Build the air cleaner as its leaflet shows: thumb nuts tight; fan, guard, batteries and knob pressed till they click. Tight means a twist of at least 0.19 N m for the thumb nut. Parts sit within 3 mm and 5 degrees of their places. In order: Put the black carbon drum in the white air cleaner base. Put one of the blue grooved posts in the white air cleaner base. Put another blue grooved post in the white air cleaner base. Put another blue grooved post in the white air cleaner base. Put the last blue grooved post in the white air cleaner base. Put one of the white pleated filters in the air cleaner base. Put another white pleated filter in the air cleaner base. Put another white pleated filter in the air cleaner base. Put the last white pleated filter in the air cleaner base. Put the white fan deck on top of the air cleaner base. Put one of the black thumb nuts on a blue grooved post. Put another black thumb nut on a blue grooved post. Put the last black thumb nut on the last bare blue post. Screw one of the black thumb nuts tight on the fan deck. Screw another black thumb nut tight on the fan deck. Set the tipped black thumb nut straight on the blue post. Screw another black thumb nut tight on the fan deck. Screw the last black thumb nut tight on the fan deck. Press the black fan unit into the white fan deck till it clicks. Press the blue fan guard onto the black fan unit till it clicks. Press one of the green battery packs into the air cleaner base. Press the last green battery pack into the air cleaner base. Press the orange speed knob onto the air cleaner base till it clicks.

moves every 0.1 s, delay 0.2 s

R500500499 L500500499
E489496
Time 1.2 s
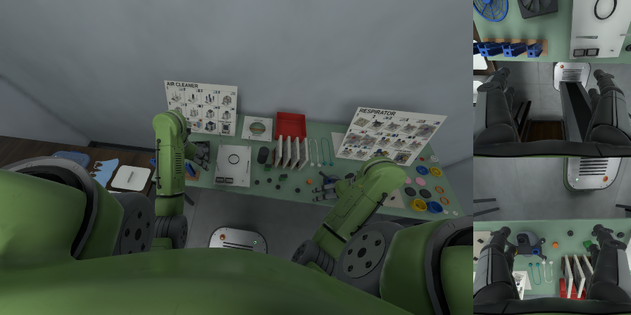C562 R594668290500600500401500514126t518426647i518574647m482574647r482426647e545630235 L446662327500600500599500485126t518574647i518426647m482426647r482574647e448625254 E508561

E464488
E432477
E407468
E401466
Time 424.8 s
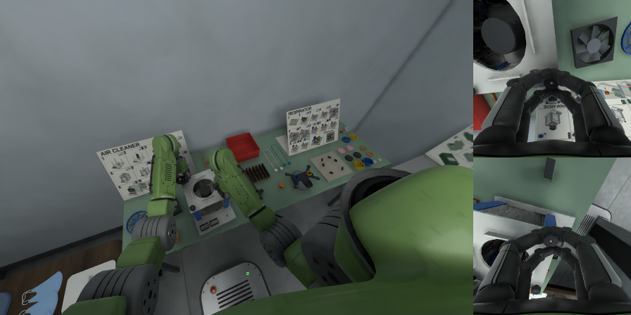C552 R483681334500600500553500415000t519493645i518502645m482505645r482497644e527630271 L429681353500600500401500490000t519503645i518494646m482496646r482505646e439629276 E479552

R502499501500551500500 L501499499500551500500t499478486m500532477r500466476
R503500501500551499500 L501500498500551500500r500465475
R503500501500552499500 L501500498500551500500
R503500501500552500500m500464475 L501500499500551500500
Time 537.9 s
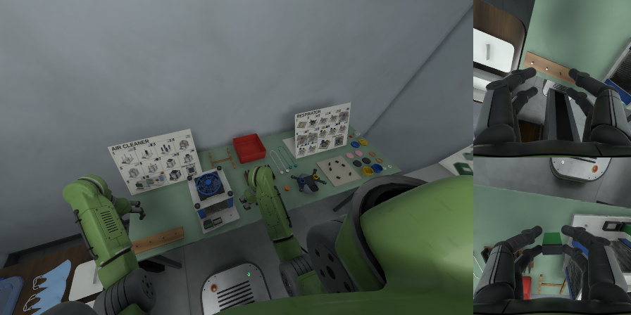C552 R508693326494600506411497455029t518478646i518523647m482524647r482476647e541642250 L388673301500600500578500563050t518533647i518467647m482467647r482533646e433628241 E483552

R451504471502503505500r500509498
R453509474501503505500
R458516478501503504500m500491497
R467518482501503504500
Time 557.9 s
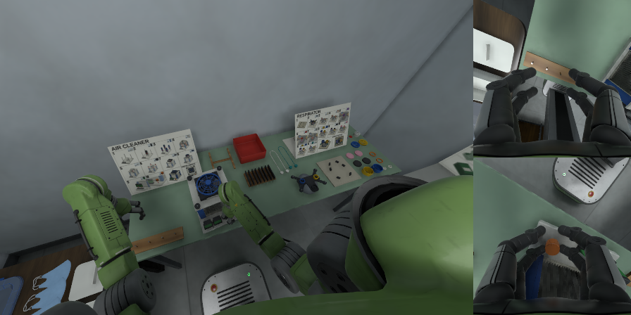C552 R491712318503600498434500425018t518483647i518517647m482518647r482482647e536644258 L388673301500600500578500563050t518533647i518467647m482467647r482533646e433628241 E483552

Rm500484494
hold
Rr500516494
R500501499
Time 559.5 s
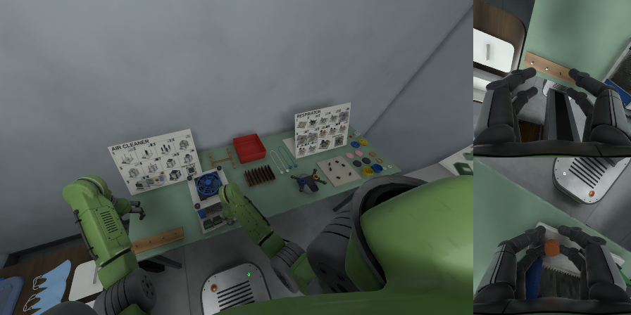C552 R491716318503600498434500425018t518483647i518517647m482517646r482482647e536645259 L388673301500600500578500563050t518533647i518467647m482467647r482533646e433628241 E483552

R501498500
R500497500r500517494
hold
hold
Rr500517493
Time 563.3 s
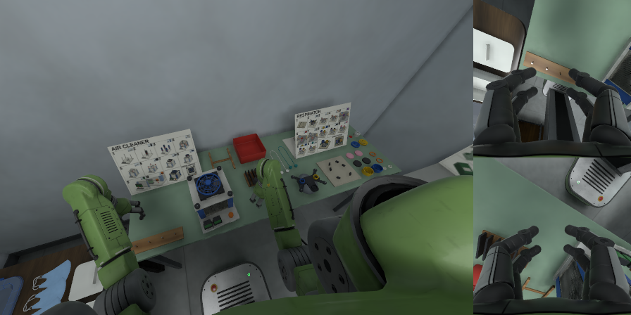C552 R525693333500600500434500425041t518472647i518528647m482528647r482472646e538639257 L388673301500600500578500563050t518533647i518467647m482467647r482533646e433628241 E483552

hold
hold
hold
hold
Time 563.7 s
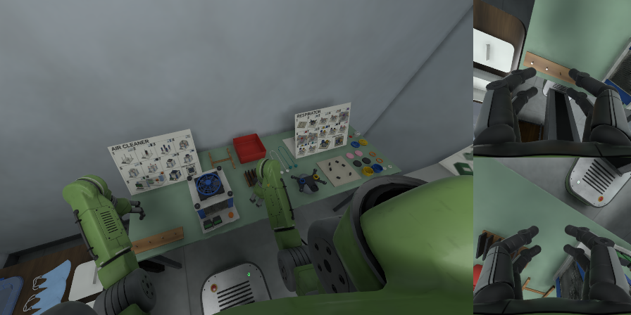C552 R525693333500600500434500425041t518472647i518528647m482528647r482472646e538639257 L388673301500600500578500563050t518533647i518467647m482467647r482533646e433628241 E483552

hold
hold
hold
hold
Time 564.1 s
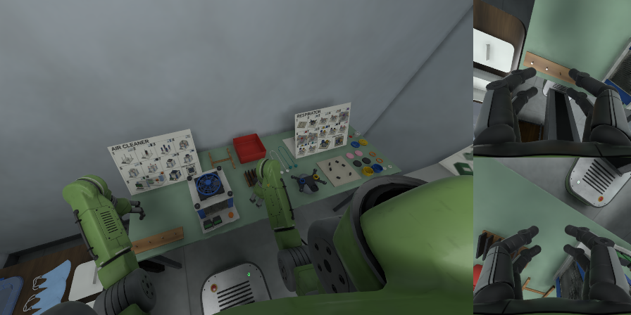C552 R525693333500600500434500425041t518472647i518528647m482528647r482472646e538639257 L388673301500600500578500563050t518533647i518467647m482467647r482533646e433628241 E483552

done
